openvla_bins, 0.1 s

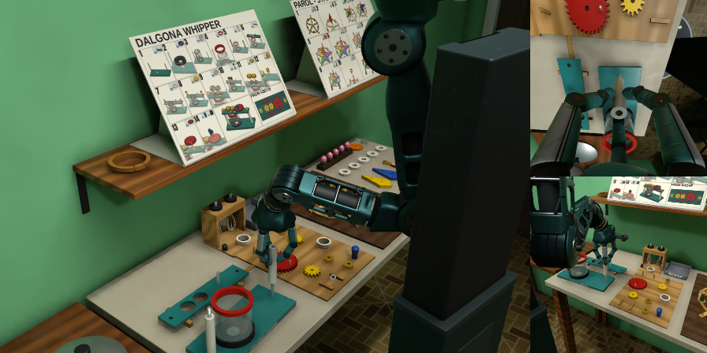R 18 187 1315, -1 88 48, 42 44 -79, 14, tips 0 -15 152, 13 8 152, -13 8 151. Base. Camera 1698, 0 -89 -45

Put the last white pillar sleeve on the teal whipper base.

128 129 128 128 128 128 0 128 128 128 128 128 128 128 128 128 128 128 128
